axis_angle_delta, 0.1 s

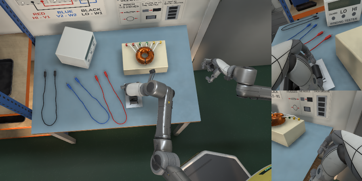R 619 -203 85, 20 54 -82, 94 -35 0, 28, tips 15 20 122, 16 81 124, 7 47 80, -11 44 71. L 791 137 22, 30 -17 -94, -49 -87 0, 27, tips 15 -20 122, 17 -81 123, 7 -47 80, -11 -44 71. Base. Camera 394 354 1382, 26 -15 -95, -56 -83 -2

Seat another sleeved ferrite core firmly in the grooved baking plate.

right position: 0.0 0.0 0.0; gripper: 2.8; thumb: 0.1 0.1 0.0; index: 0.0 0.0 0.0; middle: 0.0 0.0 0.0; ring: 0.0 0.0 0.0
left position: -0.1 0.1 -0.2; rotation: 0.89 -0.46 0.00 1.1; gripper: 2.0; thumb: 0.1 -0.5 0.0; index: 0.1 0.5 0.0; ring: 0.0 0.0 0.0
base: 0.0 0.0 0.0
